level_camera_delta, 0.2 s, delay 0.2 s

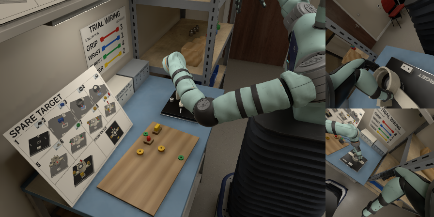R 350 278 1019, 30 94 -18, -81 34 47, 81, tips 13 -10 103, 18 89 104, 3 90 105. L 106 617 938, -1 100 0, -55 0 -84, 63, tips 13 -4 105, 20 -79 105, 5 -79 105. Base. Camera 712, 0 61 79, 100 0 0

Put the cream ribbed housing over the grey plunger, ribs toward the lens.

R500500500500500500500t500500500i500500500m500500500 L498508496500500500485t500481499i499508501m500509499 B500500500
